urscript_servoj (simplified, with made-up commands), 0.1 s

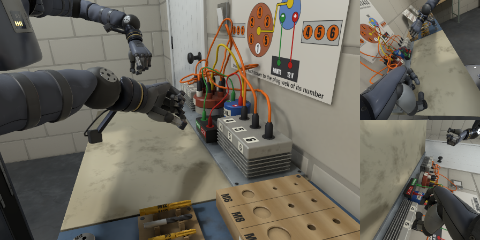R joints 10 65 -43 127 8 -25 -20, 488 -215 109, 83 -14 -54, 17 99 0, 10, tips 17 29 107, 17 65 108, 6 43 74, -10 40 66, -22 39 59. L joints 89 76 -108 116 115 -48 -42, 393 241 142, -16 -6 -98, -34 94 0, 11, tips 17 -29 106, 18 -65 107, 7 -44 74, -10 -40 66, -22 -39 59. Torso joints 786. Base. Camera 372 -721 321, 18 91 -37, 98 -21 -6
right: servoj([0.1773, 1.1334, -0.7435, 2.2092, 0.1398, -0.4423, -0.3500])
right: rq_move(228)
right: set_thumb([0.017, 0.029, 0.107])
right: set_index([0.017, 0.065, 0.108])
right: set_middle([0.006, 0.043, 0.074])
right: set_ring([-0.010, 0.040, 0.066])
right: set_little([-0.022, 0.039, 0.059])
left: servoj([1.5619, 1.3241, -1.8773, 2.0311, 2.0073, -0.8458, -0.7314])
left: rq_move(226)
left: set_thumb([0.017, -0.029, 0.106])
left: set_index([0.018, -0.065, 0.107])
left: set_middle([0.007, -0.044, 0.074])
left: set_ring([-0.010, -0.040, 0.066])
left: set_little([-0.022, -0.039, 0.059])
set_torso([0.786])
set_base([0.000, 0.000, 0.0000])

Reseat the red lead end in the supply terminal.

right: servoj([0.0916, 1.2084, -0.6782, 2.2067, 0.1073, -0.3642, -0.2935])
right: rq_move(229)
right: set_ring([-0.010, 0.040, 0.065])
right: set_little([-0.021, 0.039, 0.059])
left: servoj([1.5618, 1.3231, -1.8772, 2.0299, 2.0071, -0.8462, -0.7314])
left: set_index([0.017, -0.065, 0.107])
left: set_middle([0.007, -0.044, 0.073])
left: set_little([-0.021, -0.039, 0.059])
set_base([0.000, 0.000, 0.0001])
